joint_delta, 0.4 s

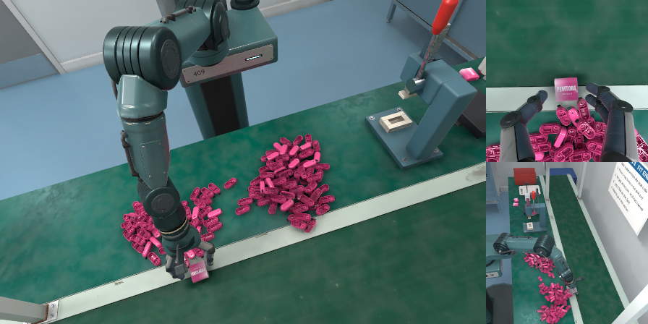R joints 3 25 63 91 46 12 15, 592 -181 800, 34 -1 -94, 3 -100 2, 53, tips 0 -35 122, 10 33 123, -10 33 123. Torso joints 706. Camera 802 -45 1441, -57 6 -82, 27 95 -12

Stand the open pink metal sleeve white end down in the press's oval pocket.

R548414558414201543814502t500499500i500502500m500502500
